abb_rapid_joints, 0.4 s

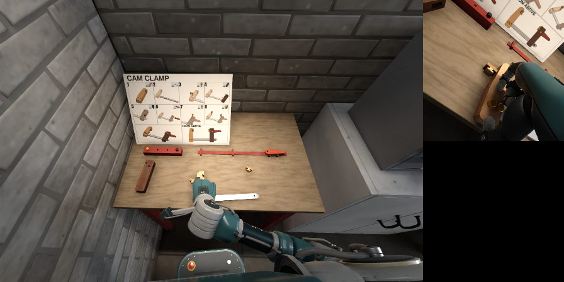R joints 4 24 -61 126 -19 -87 65, 326 21 23, 2 5 -100, 100 -2 2, 30, tips 16 16 107, 16 77 108, 7 44 74, -10 39 65, -22 40 58. Torso joints 795. Base. Head -5 55. Camera 123 -8 675, 57 -5 -82, -8 -100 0
MoveAbsJ [3.6,23.9,-61.4,125.6,-19.2,-87.3,65.3], vmax, fine, tool0;
g_MoveTo 29.7;
Set_thumb [15.8,15.8,107.0];
Set_index [16.4,77.4,107.8];
Set_middle [6.6,43.7,73.7];
Set_ring [-10.0,39.4,64.7];
Set_little [-22.1,40.3,57.8];
Set_torso [794.8];
Set_base [0.0,0.0,0.0];
Set_head [-4.7,55.2];

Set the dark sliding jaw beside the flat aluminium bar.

MoveAbsJ [5.4,23.0,-61.8,127.3,-18.3,-89.9,63.7], vmax, fine, tool0;
g_MoveTo 29.9;
Set_thumb [15.7,15.8,106.9];
Set_index [16.6,77.3,107.4];
Set_middle [6.6,43.8,73.4];
Set_ring [-10.0,40.4,66.1];
Set_little [-21.3,39.3,59.6];
Set_base [-0.1,0.0,0.0];
